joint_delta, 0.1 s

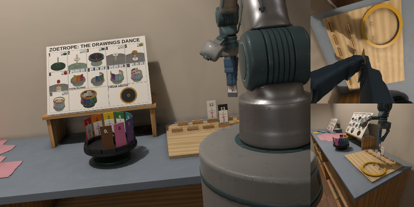R joints 2 40 88 -1 52 -63, 645 -26 941, 0 -1 -100, -87 49 0, 2. Torso joints 179. Base. Camera -696 223 1213, 97 4 -23, 1 -99 -11

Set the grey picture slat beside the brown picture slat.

R443457554506495739498 B500500500
